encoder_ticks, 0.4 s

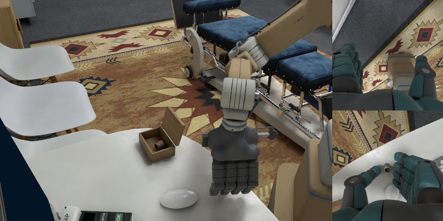R joints 17 47 90 -130 98 162, 506 -476 792, 11 5 -99, 91 40 12, 34, tips 0 -32 181, 43 28 184, 14 28 184, -14 28 184, -43 28 184. L joints 54 16 66 18 -116 100, 654 241 887, 0 0 -100, 0 -100 0, 156, tips 0 97 180, 43 -93 183, 14 -93 183, -14 -93 183, -43 -93 183. Torso joints 470. Camera 1085 -456 1450, -75 -26 -60, -33 94 1
2244,2585,3072,570,3161,3890,34,0,-32,181,43,28,184,14,28,184,-14,28,184,-43,28,184,2662,2228,2793,2255,729,3185,156,0,97,180,43,-93,183,14,-93,183,-14,-93,183,-43,-93,183,470

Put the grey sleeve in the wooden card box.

2241,2579,3071,563,3155,3887,18,0,-25,180,43,18,184,14,18,184,-14,18,184,-43,18,184,2662,2228,2793,2255,729,3185,156,0,97,180,43,-93,183,14,-93,183,-14,-93,183,-43,-93,183,470
